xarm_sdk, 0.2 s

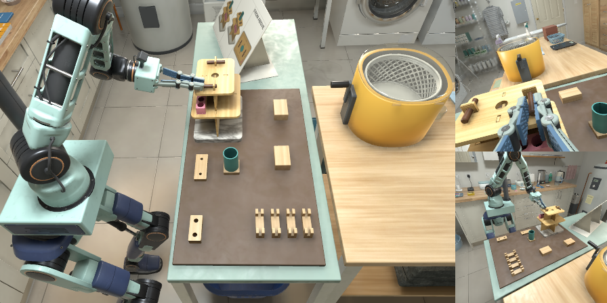R 364 333 240, 96 0 -27, 0 -100 0, 11. Base. Camera 515 -478 953, -6 61 -79, 100 3 -5
arm.set_servo_cartesian([363.7, 333.0, 240.4, -179.7, -74.2, 0.0])
arm.set_gripper_position(65)
base.move(0.0, 0.0, 0.0)

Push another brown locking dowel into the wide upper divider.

arm.set_servo_cartesian([369.7, 333.0, 239.9, -179.9, -74.3, -0.1])
arm.set_gripper_position(0)
base.move(-0.1, 0.1, 0.0)
